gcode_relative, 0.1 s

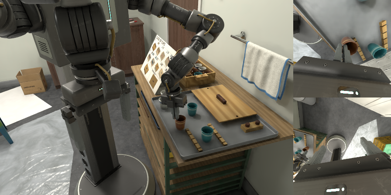R 544 -275 430, 0 0 -100, 0 -100 0, 110. L 357 213 84, 10 2 -99, 97 23 10, 4. Base. Camera 863 -449 718, -62 58 -53, 71 70 -7

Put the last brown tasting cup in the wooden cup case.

T2 G91 G1 X-0.3 Y-0.1 Z10.7 A0.0 B0.0 C0.0 S0.5
